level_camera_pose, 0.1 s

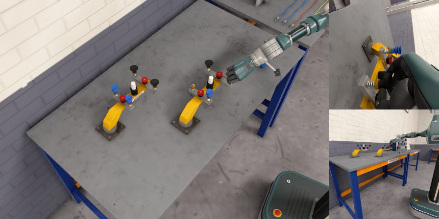R 275 1152 986, -54 79 30, -61 -11 -79, 6, tips 17 30 107, 18 59 109, 6 43 74, -10 40 66, -21 39 60. Base. Camera 2155, -1 82 58, 100 2 0
R569788496446579530439489421006t500500500i500500500m500500500r500500500l500500500 B500500500

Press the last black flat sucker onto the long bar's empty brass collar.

R569788497446579530439489421000t501506497i500496497m500500497r500500498l501500498
